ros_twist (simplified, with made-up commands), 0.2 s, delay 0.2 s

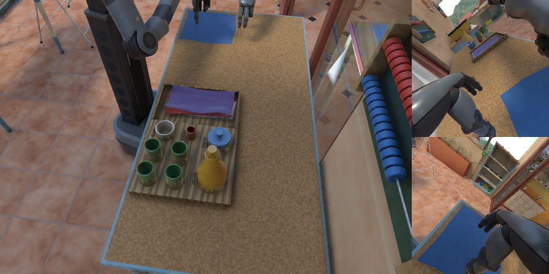R 243 156 102, -1 0 -100, -15 99 1, 79, tips 17 -1 124, 28 94 125, 6 94 125, -13 40 67. L 430 201 102, 0 -1 -100, -34 94 -1, 79, tips 17 1 124, 28 -94 124, 6 -95 125, -13 -40 67. Base. Camera 736 -952 836, -22 54 -81, 92 39 0

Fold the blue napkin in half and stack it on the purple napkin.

right_twist: {linear: {x: -0.092, y: 0.072, z: -0.070}, angular: {x: -0.01, y: 0.00, z: -0.02}}
right_gripper: {position: 0.079}
right_thumb: {thumb_x: 0.000, thumb_y: 0.000, thumb_z: 0.000}
right_index: {index_x: 0.000, index_y: 0.000, index_z: 0.000}
right_middle: {middle_x: 0.000, middle_y: 0.000, middle_z: 0.000}
right_ring: {ring_x: 0.000, ring_y: 0.000, ring_z: 0.000}
left_twist: {linear: {x: -0.093, y: 0.072, z: -0.071}, angular: {x: -0.01, y: 0.00, z: 0.02}}
left_gripper: {position: 0.079}
left_thumb: {thumb_x: 0.000, thumb_y: 0.000, thumb_z: 0.000}
left_index: {index_x: 0.000, index_y: 0.000, index_z: 0.000}
left_middle: {middle_x: 0.000, middle_y: 0.000, middle_z: 0.000}
left_ring: {ring_x: 0.000, ring_y: 0.000, ring_z: 0.000}
cmd_vel: {linear: {x: 0.000, y: 0.000}, angular: {z: 0.00}}
